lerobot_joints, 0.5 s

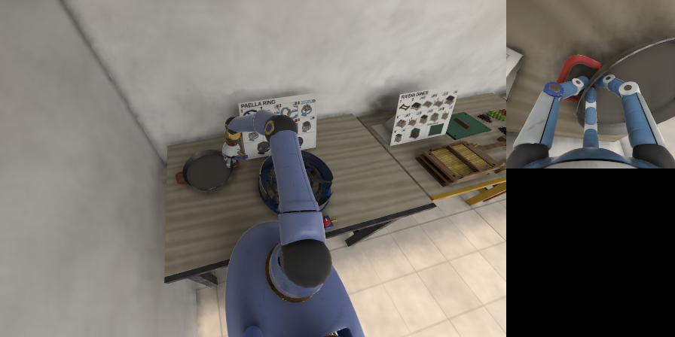R joints 12 71 34 66 -29 51 -78, 638 100 20, -2 17 -98, -14 98 17, 11, tips 0 -12 148, 12 7 147, -11 7 147. Torso joints 594. Base. Camera 11 132 809, 57 -15 -81, -25 -97 0
{"j1.pos": 12.2, "j2.pos": 71.0, "j3.pos": 34.1, "j4.pos": 66.5, "j5.pos": -28.8, "j6.pos": 51.0, "j7.pos": -78.1, "grip.pos": 7, "thumb_x.pos": 0.0, "thumb_y.pos": -12.1, "thumb_z.pos": 147.5, "index_x.pos": 12.5, "index_y.pos": 7.4, "index_z.pos": 146.9, "middle_x.pos": -11.3, "middle_y.pos": 7.1, "middle_z.pos": 147.3, "t1.pos": 594.0, "forward.pos": 0.0, "left.pos": 0.0, "turn_left.pos": 0.0}

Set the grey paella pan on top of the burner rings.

{"j1.pos": 12.2, "j2.pos": 71.0, "j3.pos": 34.1, "j4.pos": 66.5, "j5.pos": -28.8, "j6.pos": 51.0, "j7.pos": -78.1, "grip.pos": 0, "thumb_x.pos": 0.0, "thumb_y.pos": -7.0, "thumb_z.pos": 144.1, "index_x.pos": 2.4, "index_y.pos": 0.9, "index_z.pos": 143.4, "middle_x.pos": -1.7, "middle_y.pos": 0.2, "middle_z.pos": 143.3, "t1.pos": 594.0, "forward.pos": 0.0, "left.pos": 0.0, "turn_left.pos": 0.0}
